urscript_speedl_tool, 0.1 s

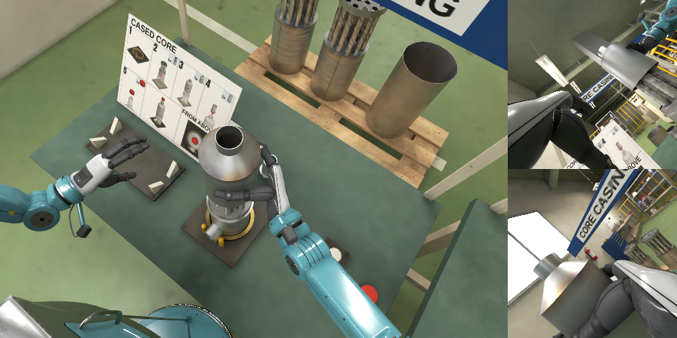R -8 587 285, -93 -3 37, 37 -1 93, 96, tips 14 -15 121, 21 113 119, 4 113 122. L -231 706 351, 66 49 57, -41 87 -27, 96, tips 15 12 123, 21 -106 124, 4 -106 126. Base. Camera 956, 5 90 43, 100 -6 0

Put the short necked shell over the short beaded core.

speedl(in_tool([-0.118, 0.001, -0.002, 0.00, 0.00, 0.00]), a=5) # right
rq_move(0) # right
set_thumb([0.000, 0.000, 0.000]) # right
set_index([0.000, 0.000, 0.000]) # right
set_middle([0.000, 0.000, 0.000]) # right
speedl(in_tool([0.000, 0.000, 0.000, 0.00, 0.00, 0.00]), a=5) # left
rq_move(0) # left
set_thumb([0.000, 0.000, 0.000]) # left
set_index([0.000, 0.000, 0.000]) # left
set_middle([0.000, 0.000, 0.000]) # left
set_base([0.000, 0.000, 0.00])
